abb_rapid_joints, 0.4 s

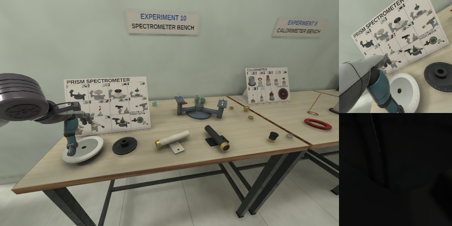R joints 92 109 -27 79 133 -109 -60, 381 -740 1204, 0 0 -100, 57 82 0, 119, tips 21 -14 152, 30 130 154, 6 130 155. L joints 109 73 -60 130 60 -89 67, 652 335 940, 1 0 -100, -97 -26 -1, 119, tips 21 39 133, 30 -156 134, 6 -157 135. Torso joints 279. Base. Head -3 29. Camera 269 -5 1255, 87 -5 -48, -6 -100 0
T_ROB_R: MoveAbsJ [92.4,108.5,-26.6,78.6,133.3,-108.6,-60.4], vmax, fine, tool0;
T_ROB_R: g_MoveTo 119.0;
T_ROB_R: Set_thumb [21.3,-13.5,151.9];
T_ROB_R: Set_index [29.9,129.6,153.6];
T_ROB_R: Set_middle [5.8,130.3,154.5];
T_ROB_L: MoveAbsJ [109.2,73.5,-60.0,130.1,60.1,-89.4,66.9], vmax, fine, tool0;
T_ROB_L: g_MoveTo 119.0;
T_ROB_L: Set_thumb [21.0,39.2,133.4];
T_ROB_L: Set_index [30.0,-156.2,134.2];
T_ROB_L: Set_middle [5.7,-157.2,134.9];
Set_torso [279.1];
Set_base [0.0,0.0,0.0];
Set_head [-3.2,28.8];

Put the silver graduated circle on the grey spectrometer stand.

T_ROB_R: MoveAbsJ [92.4,108.5,-26.6,78.6,133.2,-108.6,-60.5], vmax, fine, tool0;
T_ROB_R: Set_thumb [21.3,-13.4,152.0];
T_ROB_R: Set_index [30.0,129.5,153.6];
T_ROB_R: Set_middle [5.7,130.2,154.5];
T_ROB_L: MoveAbsJ [104.5,75.3,-61.4,131.4,56.0,-85.2,68.4], vmax, fine, tool0;
T_ROB_L: Set_thumb [21.4,40.1,132.3];
T_ROB_L: Set_index [29.9,-155.8,133.9];
T_ROB_L: Set_middle [5.7,-157.0,134.2];
